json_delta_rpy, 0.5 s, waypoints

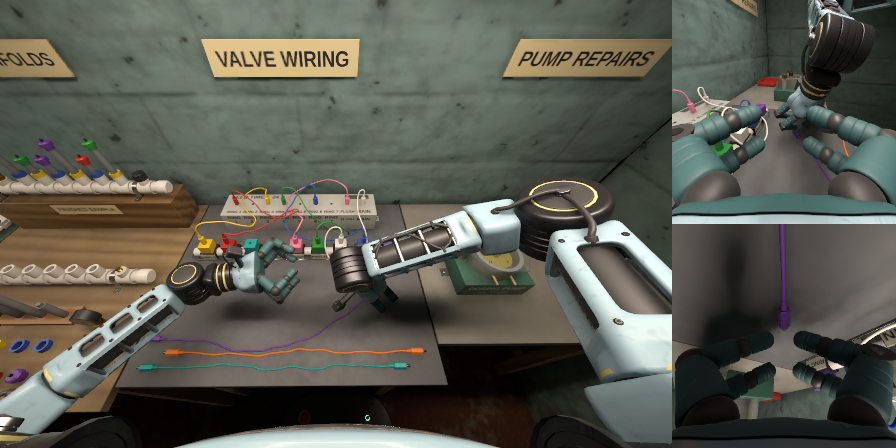R 392 -101 38, 27 -34 -90, 79 61 0, 16, tips 18 -16 109, 19 16 109, -19 16 109, -19 -16 109. L 389 81 164, 21 -98 0, -98 -21 0, 39, tips 19 28 112, 19 -28 112, -19 -27 112, -19 28 112. Base. Head 0 49. Camera 131 1 591, 66 0 -75, 0 -100 0

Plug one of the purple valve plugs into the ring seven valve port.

{"right": {"position": {"x": -7.2, "y": 6.7, "z": -29.2}, "rotation": {"roll": -0.5, "pitch": 0.1, "yaw": 0.0}, "thumb": {"thumb_x": 0.0, "thumb_y": -0.4, "thumb_z": 0.3}, "index": {"index_x": 0.0, "index_y": 0.1, "index_z": -0.1}, "middle": {"middle_x": 0.0, "middle_y": 0.3, "middle_z": 0.1}, "ring": {"ring_x": 0.0, "ring_y": -0.3, "ring_z": 0.1}}, "left": {"position": {"x": 0.1, "y": 0.0, "z": 0.0}, "thumb": {"thumb_x": 0.0, "thumb_y": 0.0, "thumb_z": 0.1}, "index": {"index_x": 0.0, "index_y": -0.1, "index_z": 0.1}, "middle": {"middle_x": 0.0, "middle_y": 0.2, "middle_z": -0.4}, "ring": {"ring_x": 0.0, "ring_y": -0.4, "ring_z": -0.4}}, "base": {"forward": 0.0, "left": 0.2, "turn_left": 0.0}}
